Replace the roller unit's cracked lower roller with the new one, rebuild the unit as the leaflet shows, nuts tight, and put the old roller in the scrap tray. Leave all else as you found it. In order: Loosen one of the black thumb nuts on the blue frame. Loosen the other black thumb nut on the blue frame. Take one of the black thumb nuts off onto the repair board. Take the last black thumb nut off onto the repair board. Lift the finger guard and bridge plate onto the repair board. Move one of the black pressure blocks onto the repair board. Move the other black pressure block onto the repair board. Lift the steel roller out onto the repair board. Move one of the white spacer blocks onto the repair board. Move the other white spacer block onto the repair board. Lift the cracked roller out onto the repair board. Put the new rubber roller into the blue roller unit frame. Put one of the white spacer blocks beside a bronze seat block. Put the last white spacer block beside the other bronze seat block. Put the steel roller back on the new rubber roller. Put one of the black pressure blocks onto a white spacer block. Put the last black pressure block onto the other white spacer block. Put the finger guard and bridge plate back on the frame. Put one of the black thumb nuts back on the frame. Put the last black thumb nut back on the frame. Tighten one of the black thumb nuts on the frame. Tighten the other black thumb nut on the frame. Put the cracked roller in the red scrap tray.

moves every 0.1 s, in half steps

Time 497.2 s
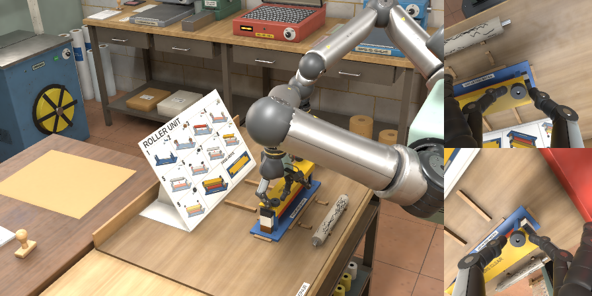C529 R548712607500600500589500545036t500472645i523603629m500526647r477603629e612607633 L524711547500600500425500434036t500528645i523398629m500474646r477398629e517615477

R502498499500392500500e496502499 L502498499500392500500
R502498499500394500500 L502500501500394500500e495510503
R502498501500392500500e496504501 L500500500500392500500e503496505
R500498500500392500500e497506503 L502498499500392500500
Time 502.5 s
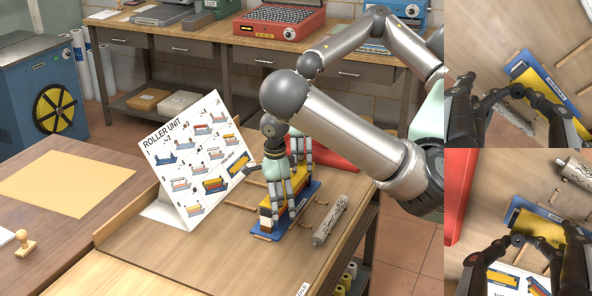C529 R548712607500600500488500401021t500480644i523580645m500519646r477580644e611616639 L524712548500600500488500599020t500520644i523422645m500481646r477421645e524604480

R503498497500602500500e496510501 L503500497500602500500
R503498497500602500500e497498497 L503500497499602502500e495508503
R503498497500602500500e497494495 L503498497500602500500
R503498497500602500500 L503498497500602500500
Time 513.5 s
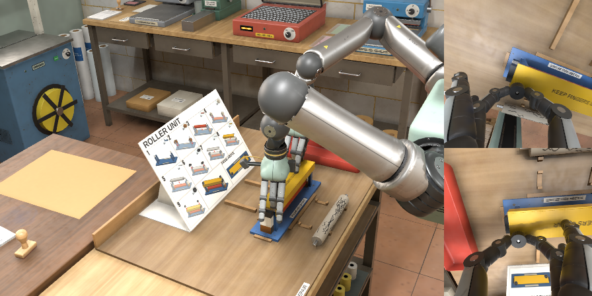C529 R548713607500600499447500415020t500481644i523578645m500519646r477579645e611618640 L524712548500600499525501597019t500518644i523411640m500481646r477422645e524605481

R499498498500540500500e495484488
R499496496500542500500
R501498496500492500500
hold
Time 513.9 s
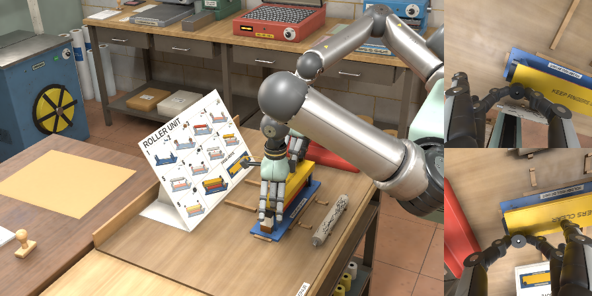C529 R548713607500600499437500422020t500481644i523578645m500519646r477579645e611616639 L524712548500600499525501597019t500518644i523411640m500481646r477422645e523605481

hold
hold
hold
R501498496500508500500 L501498496500508500500
R501498496500516500500 L501498496500518500500
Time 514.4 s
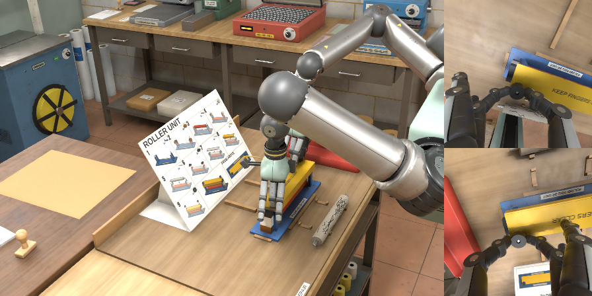C529 R548713607500600499439500421020t500481644i523578645m500519646r477579645e611616639 L524712548500600499527501596020t500518644i523411640m500481646r477422645e523605481

R501498498500520500500 L501498496500522500500
R501498498500520500500 L501500496500520500500
R501498496502514501500 L501500496500514500500
hold
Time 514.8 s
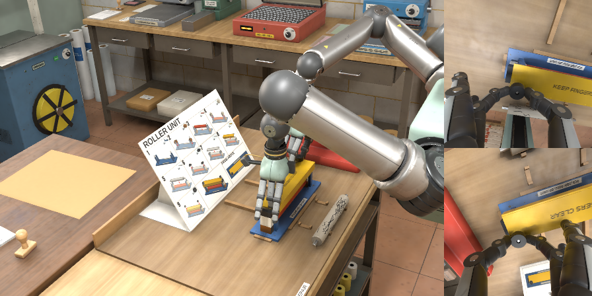C529 R548713607500600500430500429020t500481644i523578645m500519646r477579645e611617640 L524712548500600499539501592020t500518644i523411640m500481646r477422645e524604481

hold
Rt500526487m500461477 Lt500474487m500540477
Rt500509497m500485495 L501498496t500491497m500515495
Rt500499500m500500501 Lt500501500m500500501
Rm500501500
R502498499 Lm500499500
Rt500500499m500501499 Lt500500499
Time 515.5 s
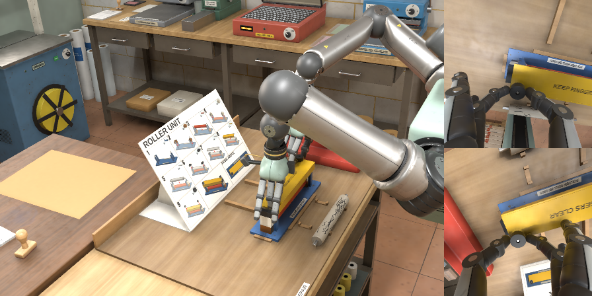C529 R548713607500600500429500429025t500478645i523578645m500521647r477579645e611617640 L524712548500600499540501592025t500521645i523411640m500479647r477422645e524604481

Rt500498499m500502499 Lt500502499m500497499
Rt500493500i500508496m500506500r500508496 Lt500507499i500496497m500493499r500492496
Rt500488500i500514492m500510500r500514492 L502498499t500512500i500491493m500489500r500486492
Rt500488500i500518489m500510500r500514492 Lt500514500m500490500r500483490
Rt500492500i500516489m500507500r500511493 Lt500509500i500493495r500487491
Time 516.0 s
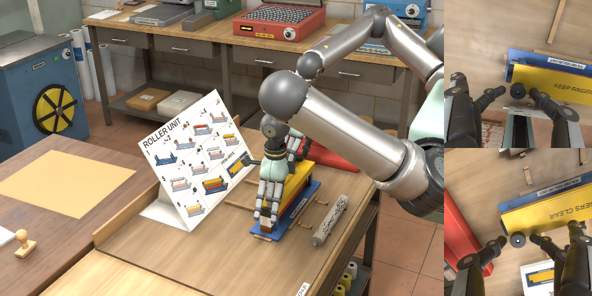C529 R548712607500600500429500429039t500471644i523587641m500528646r477588640e611617640 L524712547500600499540501592039t500528644i523408638m500471646r477413641e524604481

Ri500511491r500508494 Lt500504500m500497500r500488491
Ri500507494 Li500491493
Rr500505495 Lr500494495
Rr500505496 Li500496496
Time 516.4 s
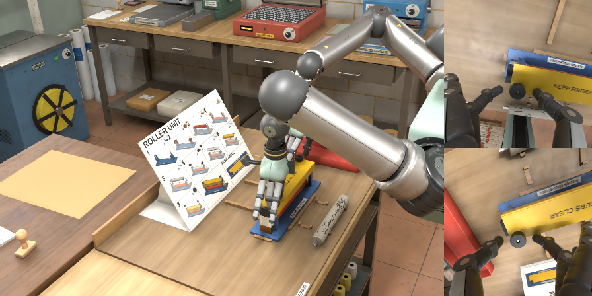C529 R548712607500600500429500429049t500466644i523602630m500532646r477598633e611617640 L524712548500600499540501592050t500534644i523400632m500467646r477399630e524604481

Li500497497
R502496499 Li500497497
R502482499r500504496 L501486498
R503464497500498500500r500503497e508474488 L502472499
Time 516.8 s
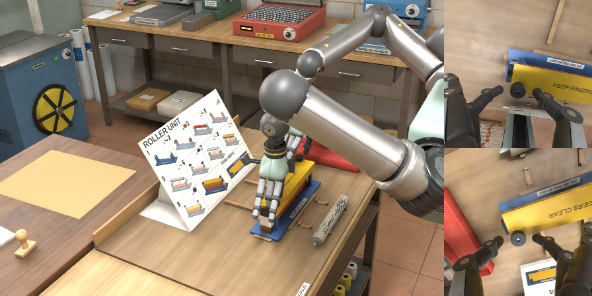C529 R548710607500600500429500429049t500466644i523602630m500532646r477600631e612616640 L524711548500600499540501592050t500534644i523400632m500467646r477398629e524604481

R506450485500486500500e511454476 L502460499
R512448466500468500500r500504497e507454473 L502454494500498500500
R520468435500440500500e495466474 L496452484500486500500i500496496
R530490409500414500500r500502498e482474468 L489456472500472500500
